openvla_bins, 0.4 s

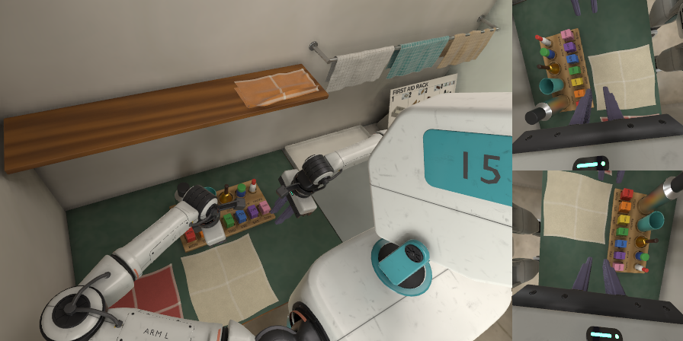R 67 142 980, -34 56 76, -37 -82 44, 26. L -113 187 913, 4 46 89, 37 82 -44, 27. Base. Camera 1792, 12 -61 -79

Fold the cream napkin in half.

106 185 143 116 131 124 52 107 185 144 117 131 125 54 128 128 128
